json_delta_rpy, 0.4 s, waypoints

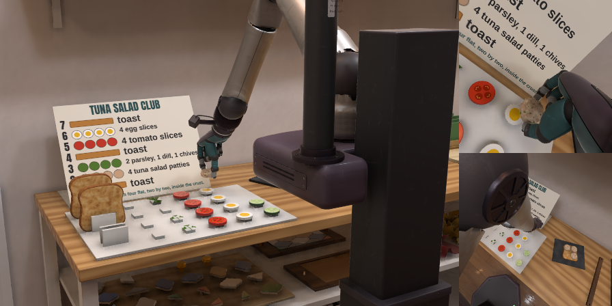R 620 49 77, 1 0 -100, 100 7 1, 27, tips 15 17 124, 14 73 125, 7 45 63, -10 42 56, -22 42 51. Base. Camera -831 708 529, 87 -44 -24, -45 -89 -1

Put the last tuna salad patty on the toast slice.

{"arm": {"position": {"x": 5.7, "y": -180.0, "z": 6.0}, "rotation": {"roll": 0.0, "pitch": 0.3, "yaw": -14.5}, "grip": 0.13, "thumb": {"thumb_x": 1.0, "thumb_y": 11.1, "thumb_z": -1.8}, "index": {"index_x": 1.6, "index_y": -10.9, "index_z": -1.9}, "middle": {"middle_x": 0.0, "middle_y": 0.0, "middle_z": -0.1}, "ring": {"ring_x": 0.2, "ring_y": -0.2, "ring_z": 0.2}, "little": {"little_x": 0.5, "little_y": -0.4, "little_z": 0.7}}, "base": {"forward": 0.0, "left": 0.2, "turn_left": 0.0}}
